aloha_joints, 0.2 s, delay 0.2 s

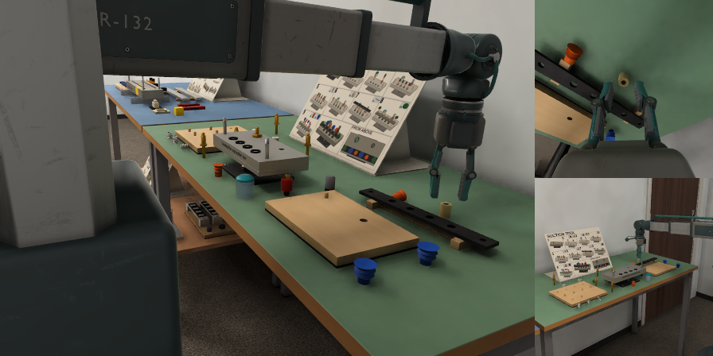R joints 83 86 136 136 0 -86 -45, 136 -725 852, 0 0 -100, -62 -78 0, 35. Torso joints 638. Base. Camera -391 -135 1109, 86 -39 -32, -41 -91 2
[1.452, 1.504, 0.136, 0.136, -0.002, -1.501, -0.782, 0.37, 0.638, 0.000, 0.000, 0.000]

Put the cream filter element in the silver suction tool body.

[1.451, 1.474, 0.137, 0.137, -0.002, -1.472, -0.781, 0.37, 0.638, 0.000, 0.000, 0.000]
